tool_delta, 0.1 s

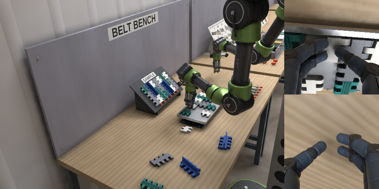R 493 750 1819, 1 100 0, 2 0 -100, 16, tips 0 -17 145, 12 16 146, -12 16 146. L 228 745 1330, 0 100 0, 58 0 81, 9, tips 0 13 145, 12 -13 147, -12 -13 146. Base. Camera 1641, -4 45 89, 100 8 0

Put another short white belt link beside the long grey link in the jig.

R500500500t500500500i500500500m500500500 L500500499500500500503t500503501i500500500m500500500 B500500500
